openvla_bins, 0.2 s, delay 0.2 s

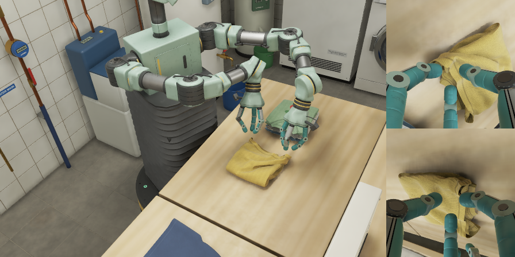R 227 2 1510, -1 97 25, 99 -2 15, 26, tips 0 -21 146, 18 11 146, -18 11 147. L 353 62 1424, -20 91 36, -55 20 -81, 26, tips 0 21 147, 18 -10 147, -18 -11 146. Base. Camera 1900, -9 -75 -65

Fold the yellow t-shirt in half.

128 128 128 129 129 128 56 128 125 128 131 130 128 125 130 128 128 128 128 129 126 127 57 128 131 128 131 126 128 125 127 128 128 128 128
